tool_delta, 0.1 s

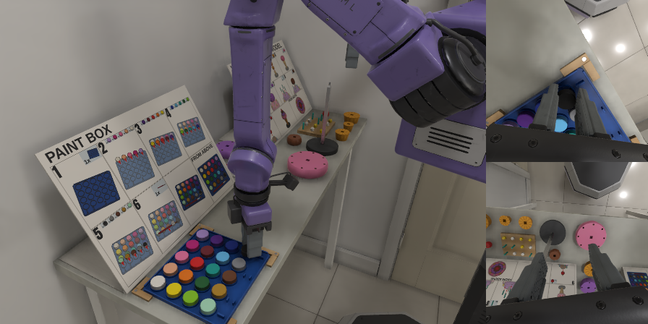R 290 246 970, 0 100 0, -23 0 -97, 60. L 16 524 558, 0 100 0, 28 0 -96, 27. Base. Camera 1335, 0 50 87, 100 0 0

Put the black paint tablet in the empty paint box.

R500500500 L500498504500500500495 B500500500
